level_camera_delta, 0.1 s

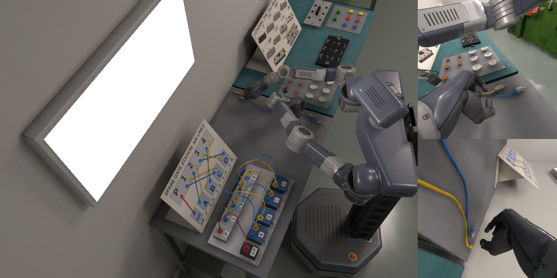R 34 1581 1330, -72 57 39, -49 -2 -87, 8, tips 15 30 124, 15 64 125, 7 43 75, -10 40 66, -22 39 59. L 314 1597 1187, 42 88 -22, -46 0 -89, 9, tips 17 -30 107, 18 -64 108, 6 -43 74, -10 -40 66, -21 -39 60. Base. Camera 1633, -9 83 55, 99 11 0

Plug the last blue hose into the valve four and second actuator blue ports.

R500500499500500500501t500499500i500500500m500500500l500500500 L499500499500500500499t500500500i500501500m500500500l500500500 B500500500
